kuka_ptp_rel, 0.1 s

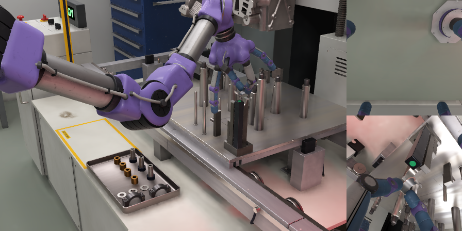R joints 46 29 67 48 -117 -22, 735 -604 410, 28 -28 -92, 70 71 0, 12, tips 0 -17 178, 116 0 177, 0 14 179, -116 0 177. L joints -1 137 118 -70 81 -93, 444 406 599, 0 0 -100, 0 -100 0, 195, tips 0 110 179, 110 0 179, 0 -110 179, -110 0 179. Camera -547 -744 888, 88 25 -41, 26 -96 -2

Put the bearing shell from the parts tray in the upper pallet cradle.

R: PTP_REL {A1 -0.54, A2 -0.01, A3 -0.18, A4 -0.39, A5 1.05, A6 -0.65}
R: GRIP(0.0)
L: PTP_REL {A1 -0.02, A2 0.06, A3 0.00, A4 0.07, A5 -0.04, A6 0.00}
